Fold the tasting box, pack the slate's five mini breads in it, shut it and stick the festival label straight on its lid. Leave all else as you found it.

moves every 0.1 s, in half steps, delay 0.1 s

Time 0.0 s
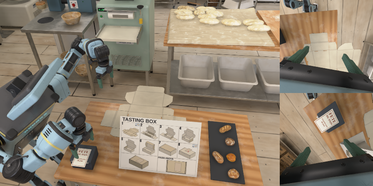C540 R419732434500600500547500589110e363710392 L435721552500600500546500589110e389688610

hold
R500496500 L500496500
R500486500e498486502 L500486500e496484501
R498472500e496472502 L498472500e494468501
R498458500e495458505 L498460500e492454499
R500450500500500498500e495452507 L498452500500500498500e490448497
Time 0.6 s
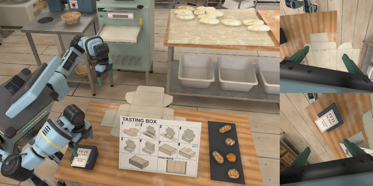C540 R419726434500600500546500589110e362704393 L435715552500600500546500589110e388681610

R500444500e495448509 L500446500e489444495
R500450500e495452509 L500450500e494448497
R500454500e495452507 L500454500e494450497
R500460500e495456507 L500458500e494454499
R500458500e495456507 L500460502e494454499
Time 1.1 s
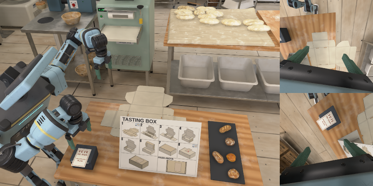C540 R419713434501600500547500589110e361691395 L435702552501600500546500589110e386667609

R500458500e495454507 L500458500e494454499
R500460502e493456507 L500460500e494454499
R500462502e493458507 L500460500e494454501
R500458500e493454507 L500460500e492450501
R498458500e491452507 L500458500e492448501
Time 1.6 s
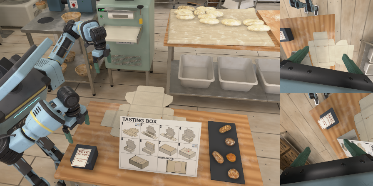C540 R419701434501600500546500589110e359678397 L435691552501600500546500589110e385654608

R500458500e489450509 L498458500e492448499
R500464500e489454511 L500462500e492448499
R500472500e489460509 L502472500e494450499
R502484498e491468509 L504482498e498458498
R504500498500500502500e495486505 L504496498500500502500e502478498
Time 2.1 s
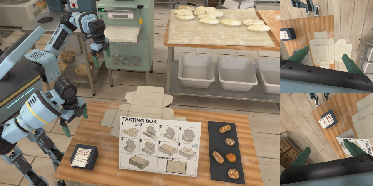C540 R419693434501600500547500589110e356667399 L435682552501600500546500589110e383641608

hold
R502504500
hold
hold
E501500
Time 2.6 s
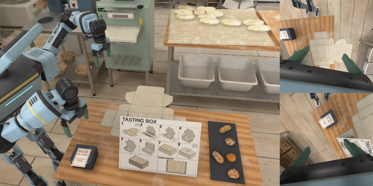C540 R419694434500600500546500589110e356667400 L435682552500600500546500589110e383640607

L500500500 E514500
E541499
E575498
E606496
E629496
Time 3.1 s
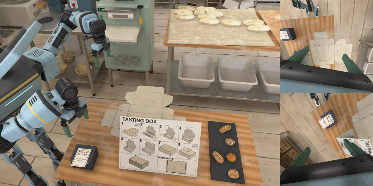C540 R419694434500600500546500589110e356667400 L435683552500600500546500589110e383640607

E640496
E637496
E620496
E590497
E554498
